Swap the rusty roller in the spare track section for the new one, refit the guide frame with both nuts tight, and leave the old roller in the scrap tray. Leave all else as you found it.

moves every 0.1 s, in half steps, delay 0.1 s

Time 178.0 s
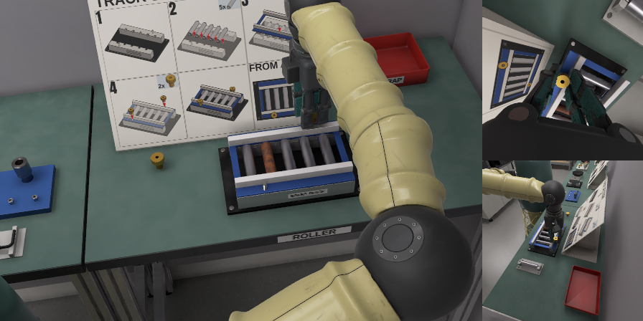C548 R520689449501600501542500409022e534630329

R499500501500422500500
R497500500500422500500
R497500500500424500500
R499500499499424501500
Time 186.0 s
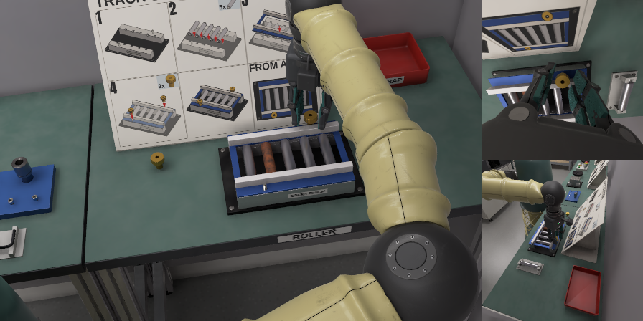C548 R519689450500600501593500463035e536635330

R499498499500560500500
R499500501500560500500
R499500501501560501500
R500500500501560501500
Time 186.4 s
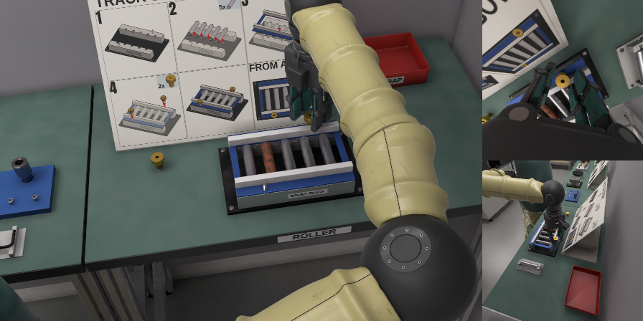C548 R519689450500600501566500425035e535632330

R500498497499560501500
R499498499499560501500
R499500501500560500500
R499500501500558500500
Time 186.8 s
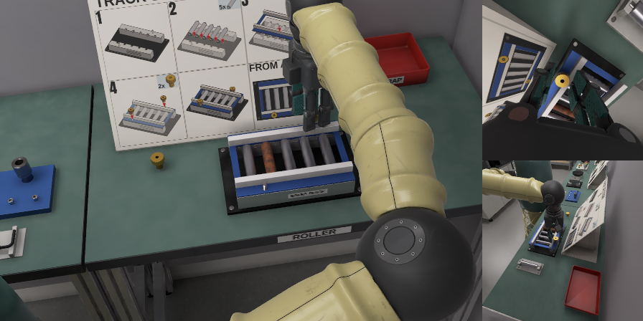C548 R519689449500600501525501403036e533628329

R500500500500558500500
R500500500500560500500
R500498500501560501500
R500498500501560501500
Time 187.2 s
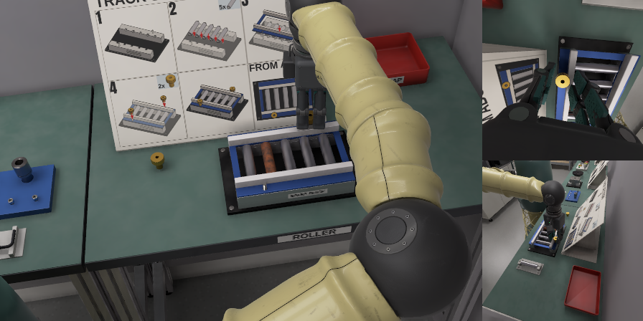C548 R519689449500600501479501402035e531624329

R500500500500560500500
R499500501500560500500
R499498501500560500500
R500498500500560500500
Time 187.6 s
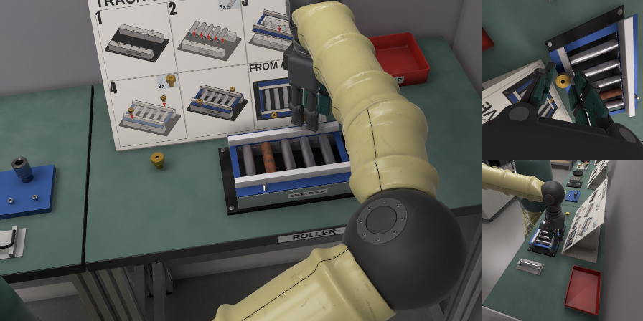C548 R519689450500600501437501422035e529620330

R500498500500560500500
R499500499500560500500
R499500499501558501500
R500500500501558501500
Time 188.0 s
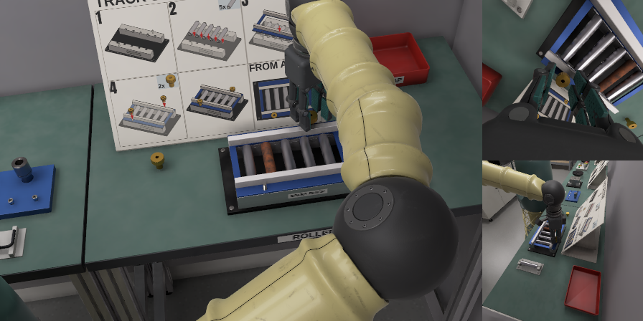C548 R519689449500600501409501458035e527616330

R500498500500560500500
R500498500499560501500
R499498501500560500500
R501500501500552500500
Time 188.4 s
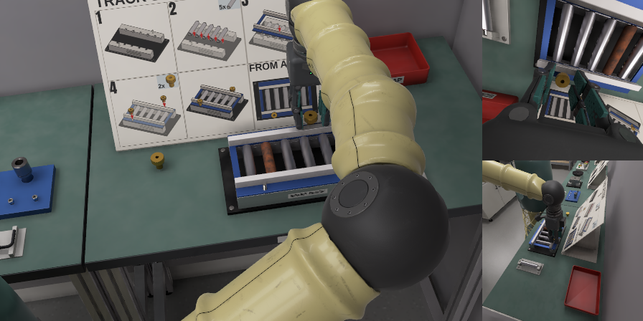C548 R519689449500600501400500503036e523611330

R499500501500528500500
R500500500500508500500
hold
hold
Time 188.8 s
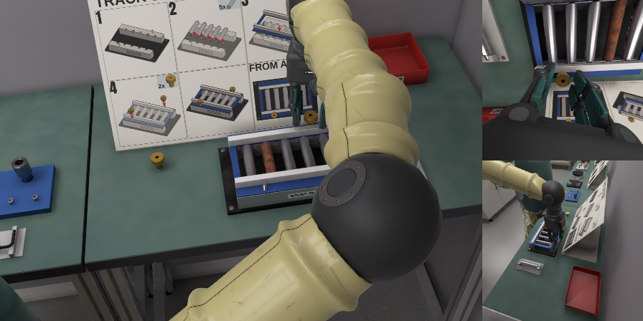C548 R520689449500600501403500522036e522610331

hold
hold
hold
R499500499500500500465
hold
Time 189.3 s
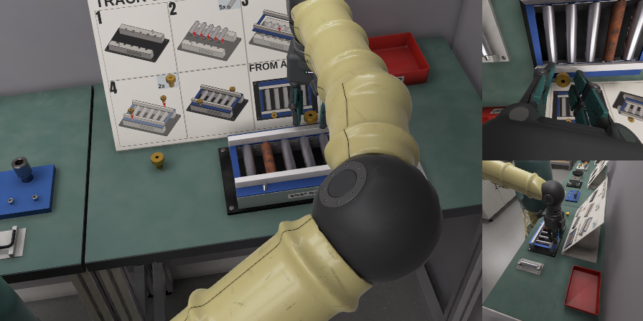C548 R519689449500600501402500522026e522610330

hold
hold
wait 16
R499500501500496500500
R499500501500484500500
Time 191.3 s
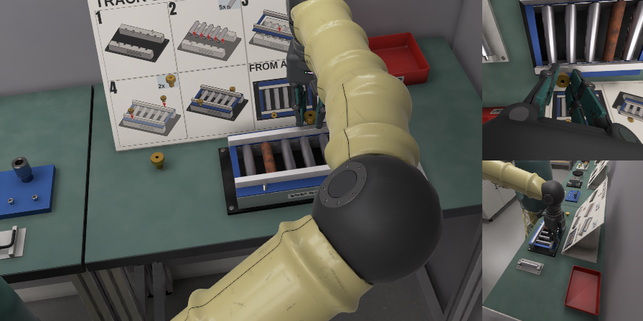C548 R519689449500600501402500522022e523610330

R500500500500474500500
R500500500500470500500
R500500500500470500500
R500500500500470500500
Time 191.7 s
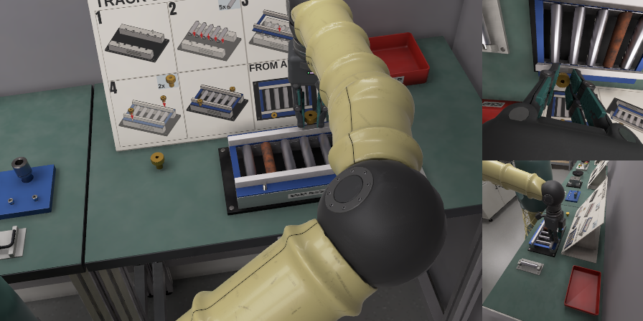C548 R519689449500600501400500502022e524612330

R500500500500470500500
R500500500500470500500
R500500500500470500500
R500500500501470499500
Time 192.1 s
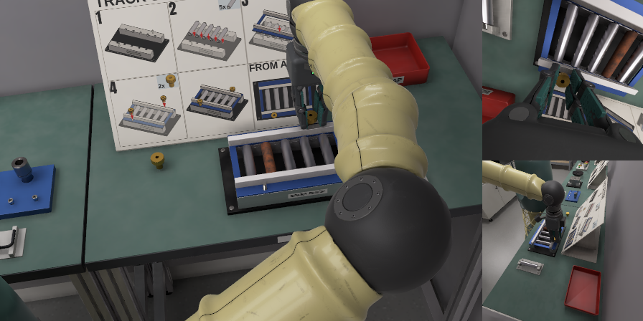C548 R519689449500600501402500479022e526615330

R500500500501470499500
R500500500500470500500
R499500501500470500500
R499500501500470497500
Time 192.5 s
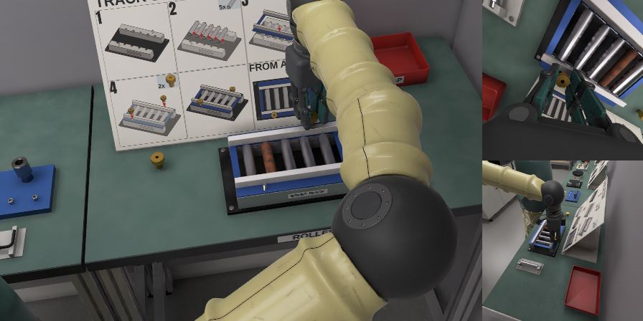C548 R519689449499600501410500457022e528617330

R500500500501470499500
R500498500500470500500
R500498500500470500500
R500498500501470499500
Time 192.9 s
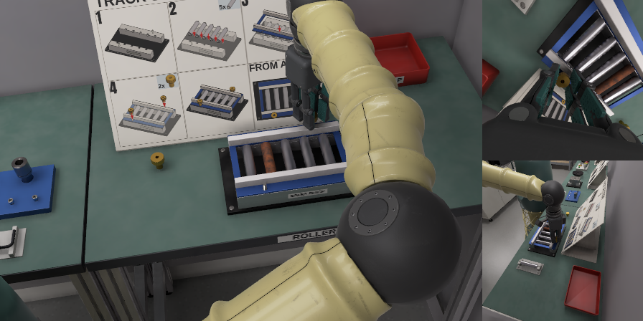C548 R519689449500600501422500437022e529620329

R500498500501474499500
hold
hold
R500500500500498500500
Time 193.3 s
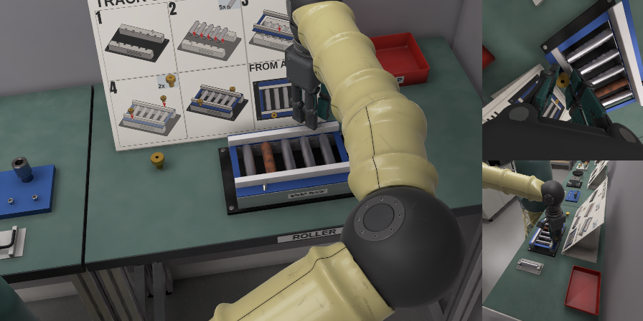C548 R519689449500600501432500427022e529621329

R500498500500478500500
R500498500501448499500
R500498500501432499500
R500498500501428499500
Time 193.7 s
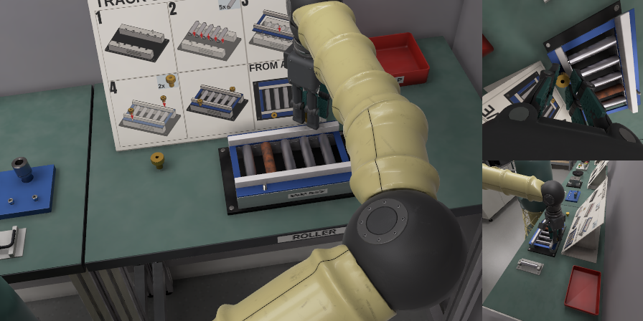C548 R519689449500600501454501411022e531624329

R500498500501428499500
R499498501501428499500
R499498501501428499500
R499498501501428499500
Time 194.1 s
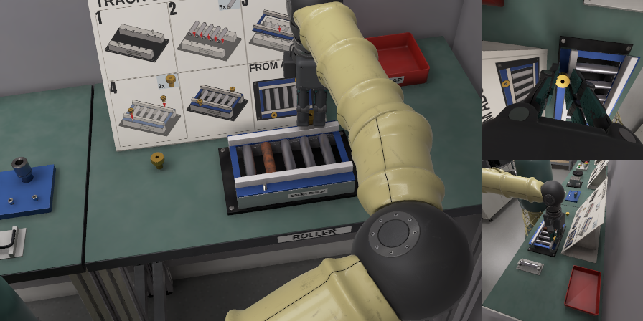C548 R519689449500600501507501400022e533628329

R500498500501428499500
R500500500501428499500
R500500500501428499500
R500500500501428499500
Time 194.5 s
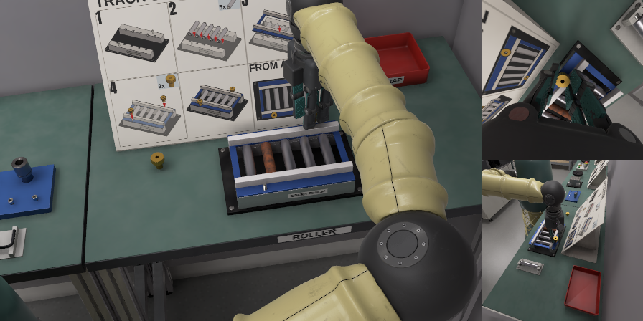C548 R519689449500600501559501419022e535633330

R500500500501428499500
R500500500501428499500
R500500500501428499500
R500500500500450500500
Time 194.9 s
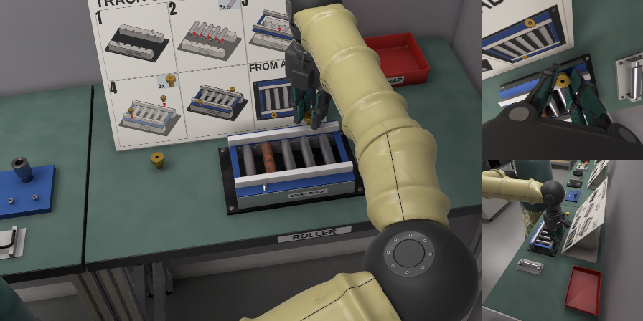C548 R519689449500600501593501463022e536637330

R500500500500480500500
hold
hold
hold
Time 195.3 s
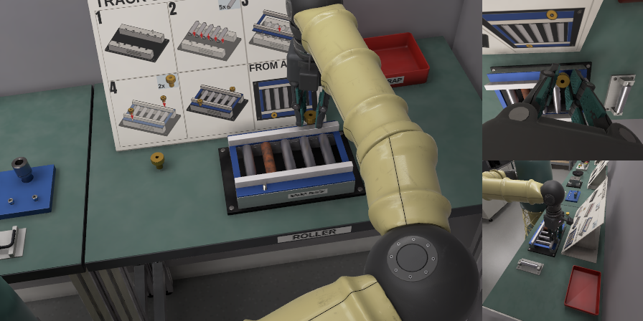C548 R519689449500600501597501478022e537637330

R500498500
hold
R500496500
hold
R500500500
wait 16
R500500500500500500515
R500500500500500500513
hold
hold
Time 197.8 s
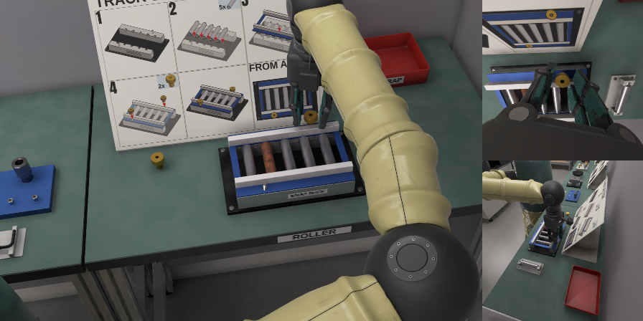C548 R520689449499600501597501478035e537637330

hold
hold
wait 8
R499500501500510500500
R499500501500534500500
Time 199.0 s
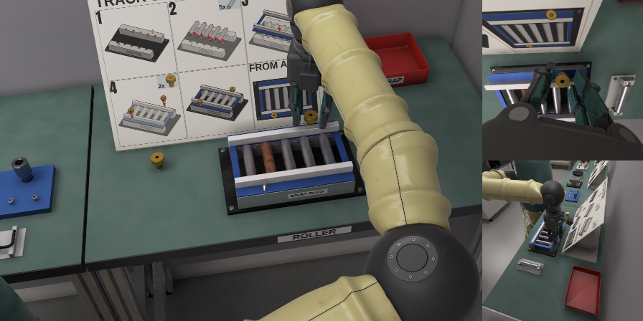C548 R519689449499600501597501475035e536637330

R500498500500552500500
R499498499500558500500
R499498499500560500500
R499500499500560500500
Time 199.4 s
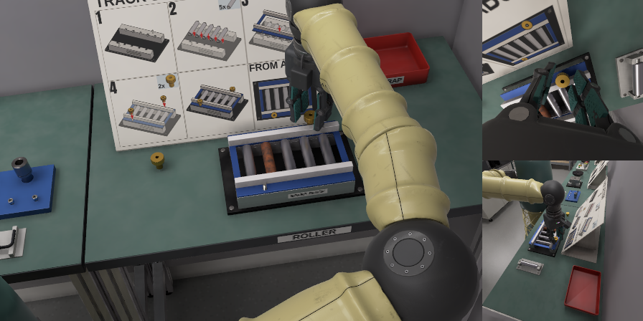C548 R519689449500600501577501437035e535634330

R499500501501560501500
R499498501501560501500
R500498500499560501500
R500498500499560501500
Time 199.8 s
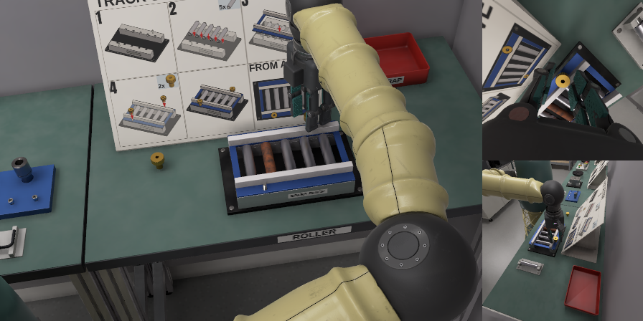C548 R519689449500600501541501409035e534630329

R500500500500560500500
R500500500500560500500
R499500501500560500500
R499500501500560500500
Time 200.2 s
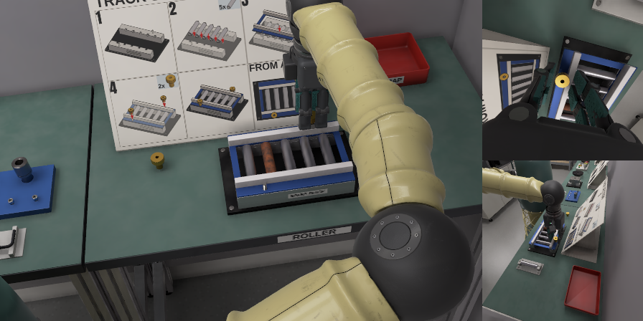C548 R519689449500600501495501400035e532626329

R499498499501560501500
R499498499501560501500
R500500500500560500500
R500500503500558500500
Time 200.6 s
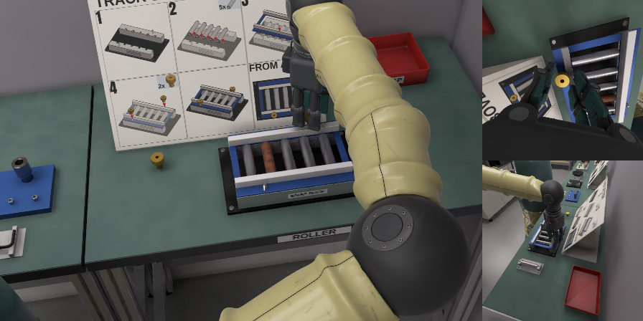C548 R519689449500600501450501413035e530622329

R499498501500558500500
R500498497500560500500
R500500500500560500500
R500498500500560500500
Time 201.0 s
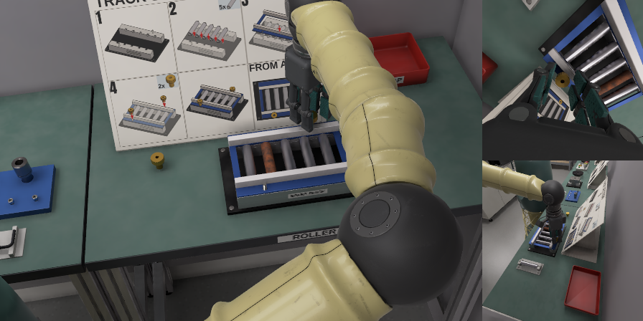C548 R519689449501600501417501444035e528618329

R500498500501560501500
R500500500501560501500
R500500500500560500500
R500500500500560500500
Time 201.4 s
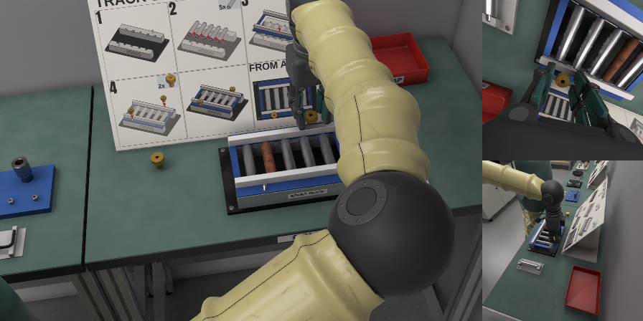C548 R520689449501600501401501488035e525613330

R497498500500560500500
R499498499499550501500
R500500500500526500500
hold
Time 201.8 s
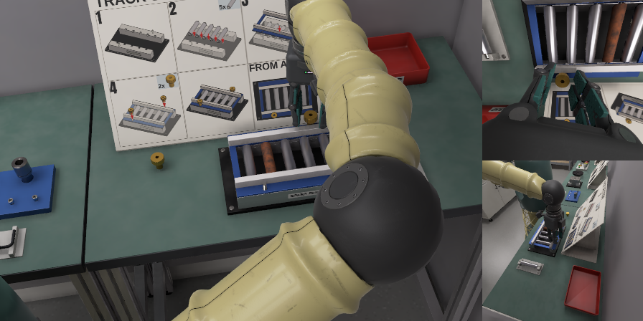C548 R519689449501600501403500522035e523610330

hold
R499498501
hold
hold
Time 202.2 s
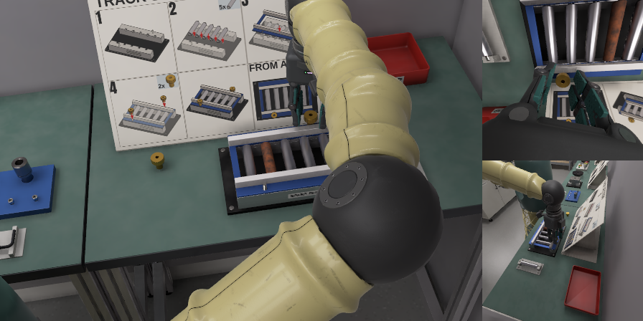C548 R519689449501600501403501522035e522610330

hold
R500500500500500500465
hold
hold
hold
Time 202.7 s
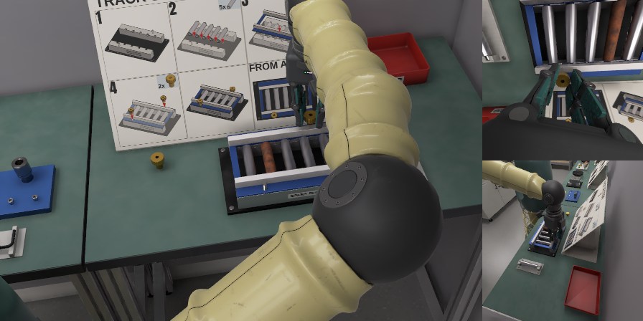C548 R519689449501600501403500522023e523610330

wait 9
R499500501
hold
hold
hold
hold
hold
hold
R500500500500488500500
R500500500500458500500
R500498500500432500500
